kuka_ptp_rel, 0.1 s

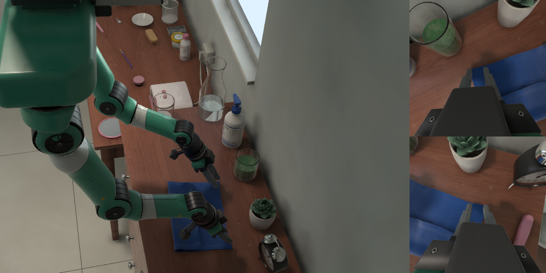R joints -8 12 62 5 -46 -9, 422 -125 991, 46 12 -88, 26 -97 0, 27. L joints -15 14 58 0 -44 0, 423 85 990, 47 -12 -88, -26 -97 0, 27. Torso joints 595. Base. Camera 141 -1002 2420, 14 66 -74, 99 -14 7

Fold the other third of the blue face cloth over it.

R: PTP_REL {A1 0.06, A2 1.12, A3 -3.39, A4 0.26, A5 2.26, A6 -0.38}
L: PTP_REL {A1 -0.12, A2 1.51, A3 -4.23, A4 -0.12, A5 2.72, A6 0.22}
